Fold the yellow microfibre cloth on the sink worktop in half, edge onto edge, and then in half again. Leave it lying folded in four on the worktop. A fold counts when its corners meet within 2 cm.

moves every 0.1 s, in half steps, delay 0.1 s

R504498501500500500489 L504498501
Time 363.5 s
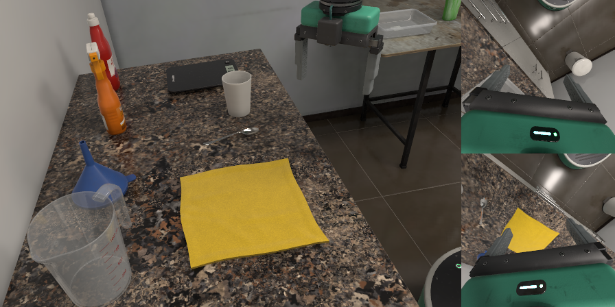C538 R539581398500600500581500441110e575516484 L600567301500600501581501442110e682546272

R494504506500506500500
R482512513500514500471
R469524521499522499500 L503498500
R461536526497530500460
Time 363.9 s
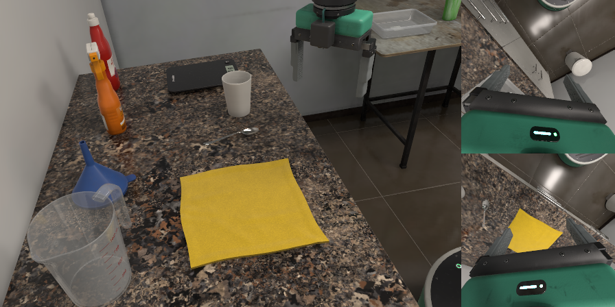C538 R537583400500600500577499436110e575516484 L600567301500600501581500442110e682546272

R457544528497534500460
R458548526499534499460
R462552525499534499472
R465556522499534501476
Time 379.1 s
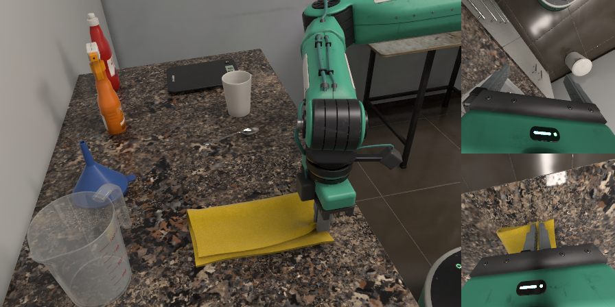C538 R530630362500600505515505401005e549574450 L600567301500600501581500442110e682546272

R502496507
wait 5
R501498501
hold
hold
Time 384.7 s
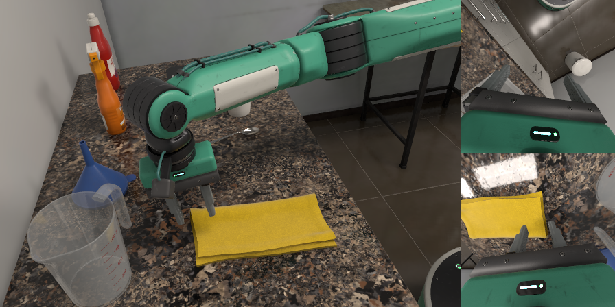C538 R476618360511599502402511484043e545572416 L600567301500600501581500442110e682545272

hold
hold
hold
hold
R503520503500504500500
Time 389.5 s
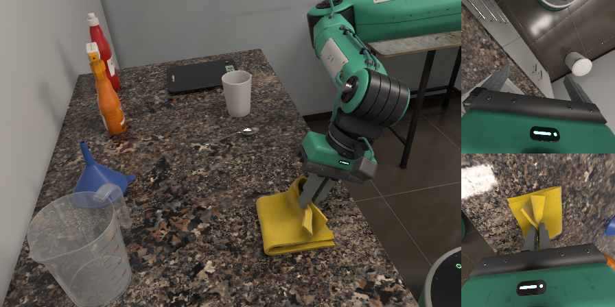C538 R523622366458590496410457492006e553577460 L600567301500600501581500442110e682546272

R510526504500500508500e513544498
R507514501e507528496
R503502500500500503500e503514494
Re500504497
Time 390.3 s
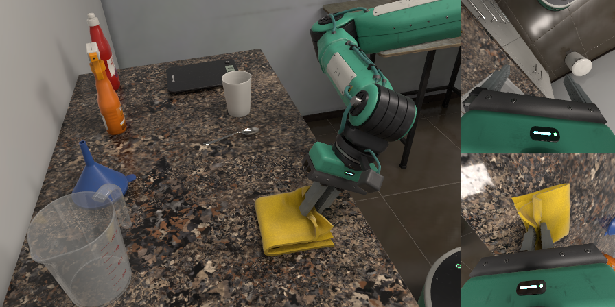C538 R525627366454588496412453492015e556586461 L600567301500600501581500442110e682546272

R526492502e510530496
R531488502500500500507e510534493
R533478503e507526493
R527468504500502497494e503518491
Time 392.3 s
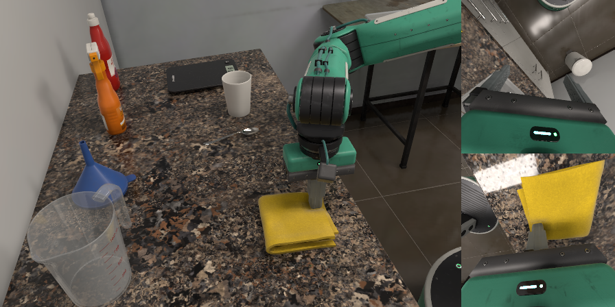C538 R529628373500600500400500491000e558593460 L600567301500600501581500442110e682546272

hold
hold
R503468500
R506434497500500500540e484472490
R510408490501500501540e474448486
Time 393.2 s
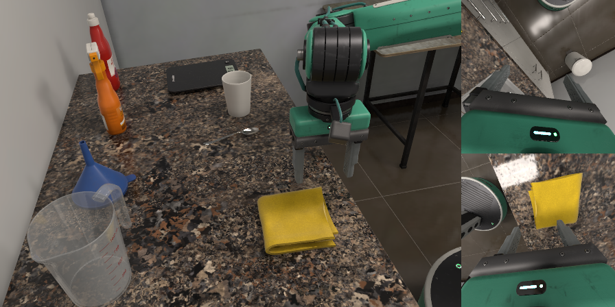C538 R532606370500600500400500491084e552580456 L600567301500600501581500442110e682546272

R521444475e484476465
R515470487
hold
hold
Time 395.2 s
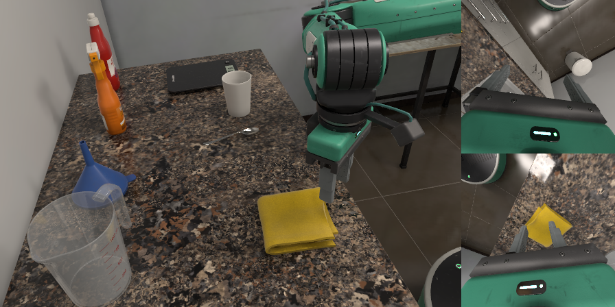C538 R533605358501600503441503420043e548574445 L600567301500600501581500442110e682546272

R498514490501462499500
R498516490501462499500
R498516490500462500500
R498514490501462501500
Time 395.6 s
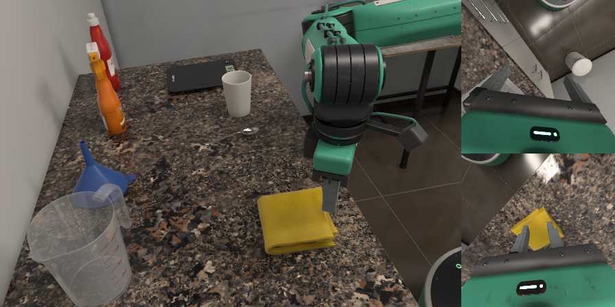C538 R531609356501600504465504406036e547576443 L600567301500600501581500442110e682546272

R498514490501464501500
R498514490501464499500
R498514490501464499500e497498486
R498510493500470500500e497496489
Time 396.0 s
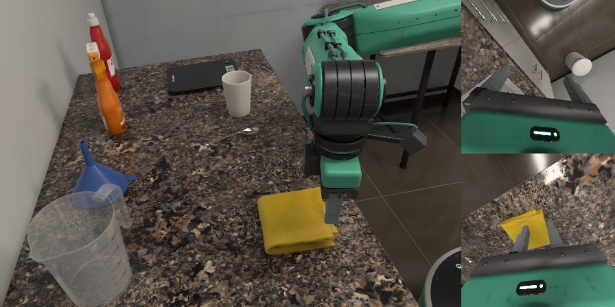C538 R531613354500600505492505400036e547577441 L600567301500600501581500442110e682546272

R501506496500478500500e498502490
R501502499500488500500
hold
hold
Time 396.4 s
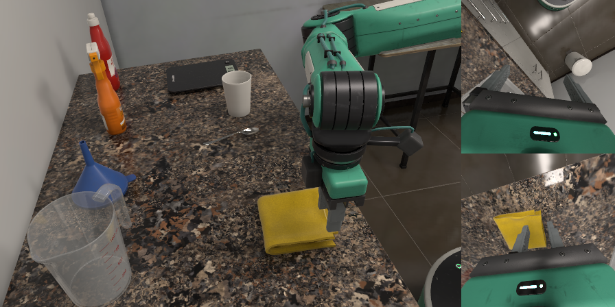C538 R530615352500600505509505401036e547577440 L600567301500600501581500442110e682546272

hold
R504516501
R504536501
R504544501
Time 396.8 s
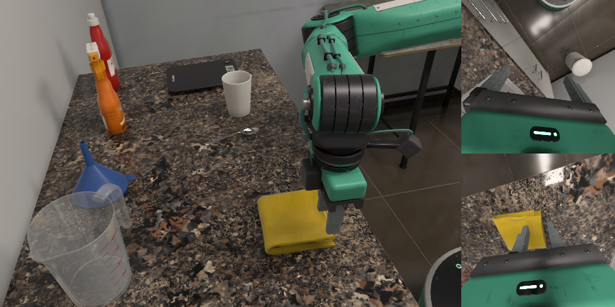C538 R530617352500600505509505401036e547577440 L600567301500600501581500442110e682546272

R503538500
R503528500
R503520503500500500490
R503510506
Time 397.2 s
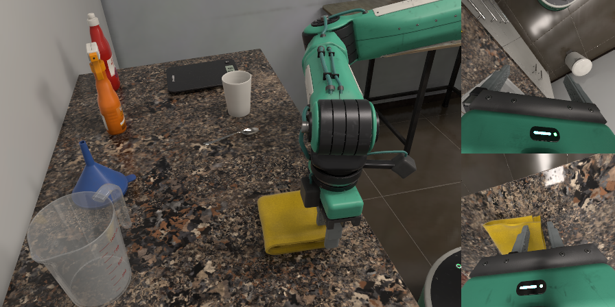C538 R530625352500600505509505401035e548580440 L600567301500600501581500442110e682546272

R502502510500500500487
R502498513
R502496516499500501494
R502496513499500501494
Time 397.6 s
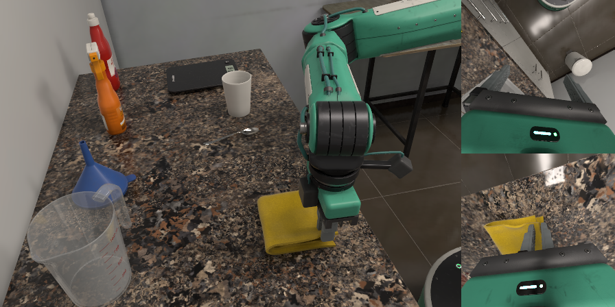C538 R530626354500600505509505401005e548580442 L600567301500600501581500442110e682546272

R502498513500500500495
hold
hold
R503496500
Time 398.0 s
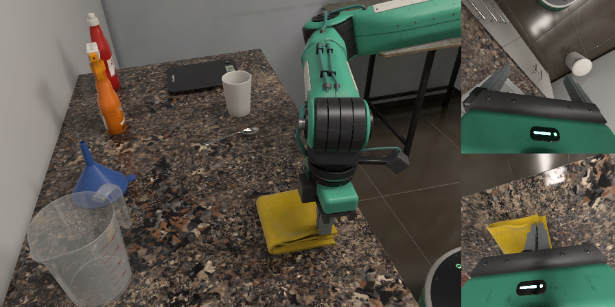C538 R530626356500600505509505401003e548579445 L600567301500600501581500442110e682546272

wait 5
R504488501501500501500
R506482503
R509488503503500500500
R509500503503500500515
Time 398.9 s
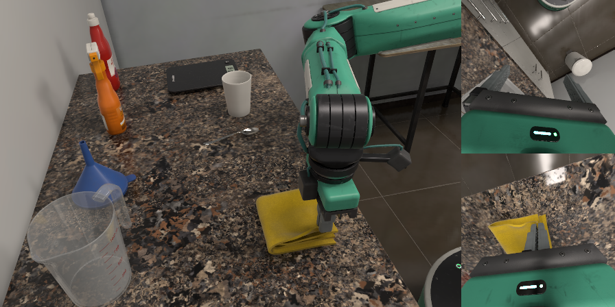C538 R530624357499600506509506401003e548578444 L600567301500600501581500442110e682546272

R508504497503500500512
R505500491
R505494480
R505488472499500501507
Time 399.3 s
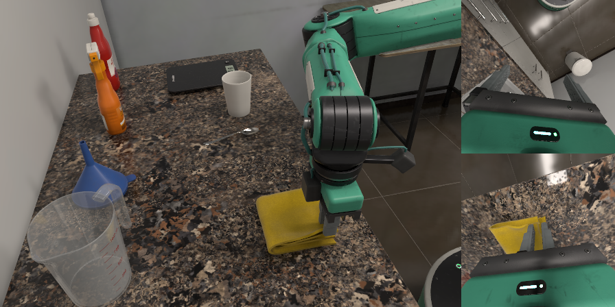C538 R531625356500600507509507401015e548579443 L600567301500600501581500442110e682546272

R506478470
R505464472500500500540
R509444476497500500540
R514426477494500500540
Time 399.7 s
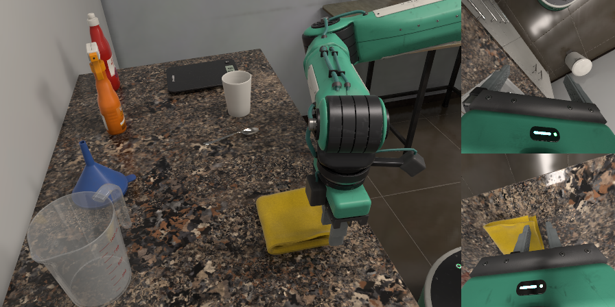C538 R531621350499600507509507401042e547580437 L600567301500600501581500442110e682546272

R522410477493500499540e490466476
R531406474493500499539e487444479
R531420477494500500500e490450482
R525444482494500500500e494470483
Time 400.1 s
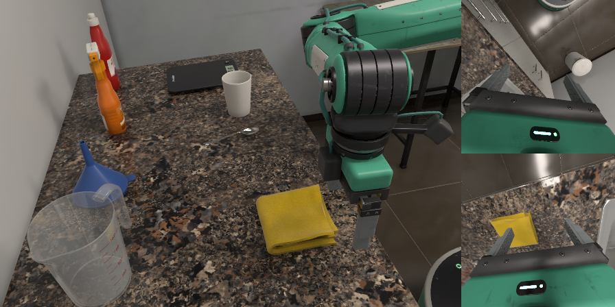C538 R535604345500600502509502400110e545573433 L600567301500600501581500442110e682546272

R517472491
hold
R503496500
hold
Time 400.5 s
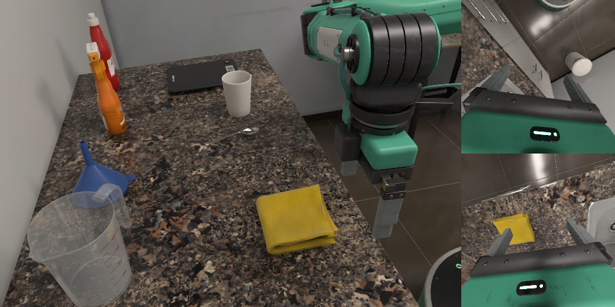C538 R538597342500600500509500400110e544569431 L600567301500600501581500442110e682546272

R503500503500500500460
R498512514500500500460
R489528529500500500460
R483548541500500500460
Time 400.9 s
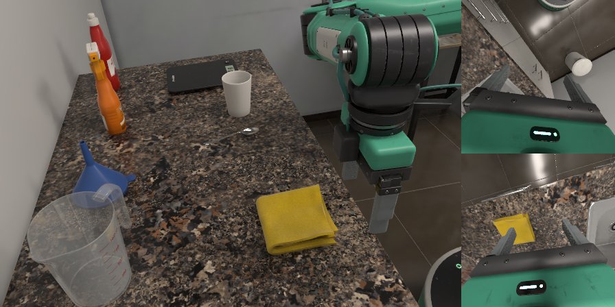C538 R538598343500600500509500400083e545569432 L600567301500600501581500442110e682546272

R480562544500500500460
R484574537500500500462
R491578527
R496570516
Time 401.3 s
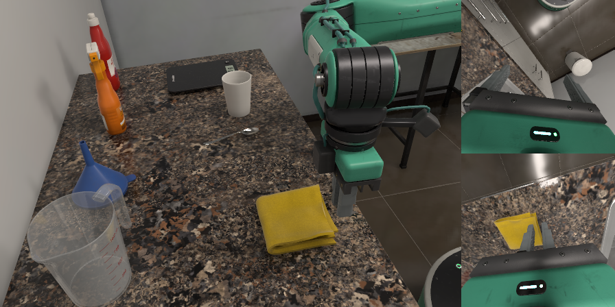C538 R534610352500600500509500400005e546571442 L600567301500600501581500442110e682546272

R499556510
R502544504
R503536500
R503530500
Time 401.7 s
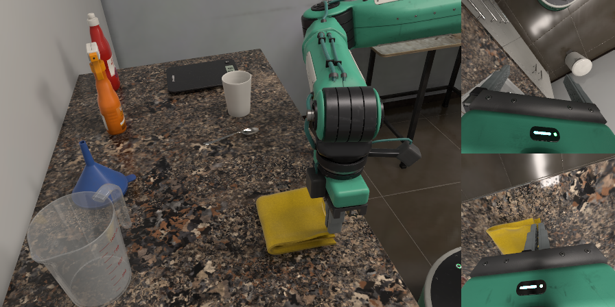C538 R533623354500600500509500400003e548574445 L600567301500600501581500442110e682546272

R503522500
R504512501
hold
hold
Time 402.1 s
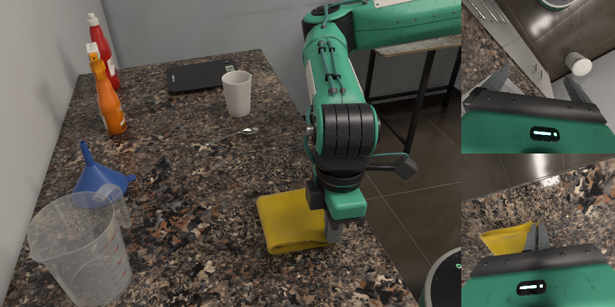C538 R533629354500600500509500400003e548576445 L600567301500600501581500442110e682546272

hold
R503468500
R506436497500500500540e494480492
R512410490499500501540
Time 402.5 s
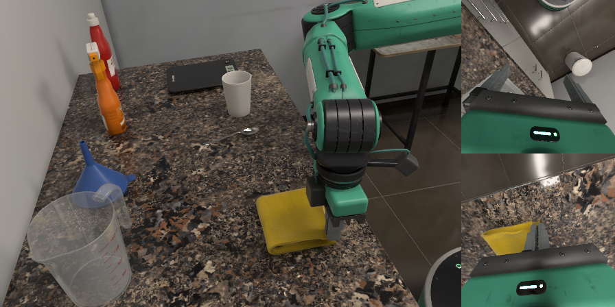C538 R533625354500600500509500400004e548575445 L600567301500600501581500442110e682546272

R518400481500500500540
R526400473500500500540
R532406467500500500540
R535428467500500500537
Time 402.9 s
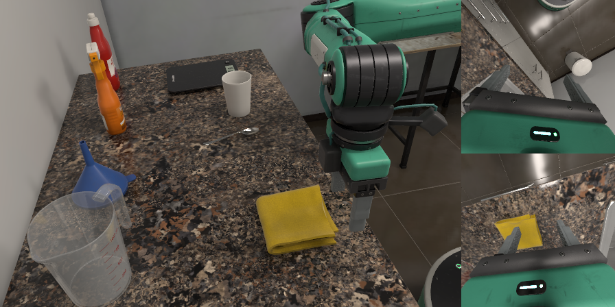C538 R537605349500600500509500400084e546571441 L600567301500600501581500442110e682546272

R529450472
R518474484
hold
hold
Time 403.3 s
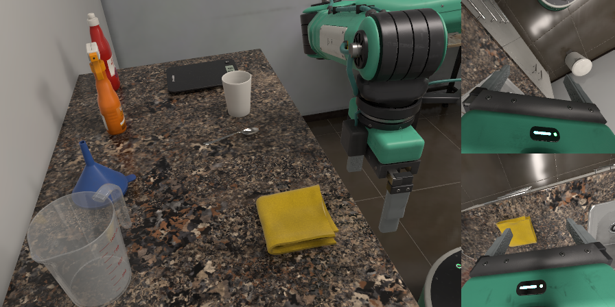C538 R541596344500600500509500400110e545569433 L600567301500600501581500442110e682546272

hold
hold
hold
hold
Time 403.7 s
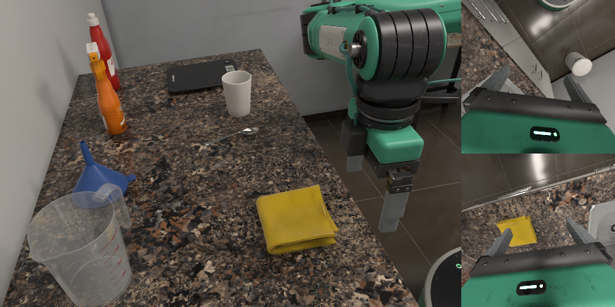C538 R541597344500600500509500400110e545569433 L600567301500600501581500442110e682546272

hold
hold
hold
hold
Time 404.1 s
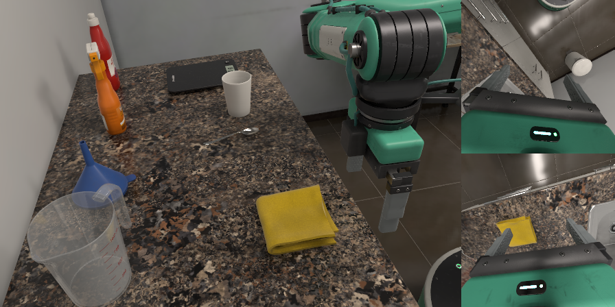C538 R541597344500600500509500400110e545569433 L600567301500600501581500442110e682546272

done
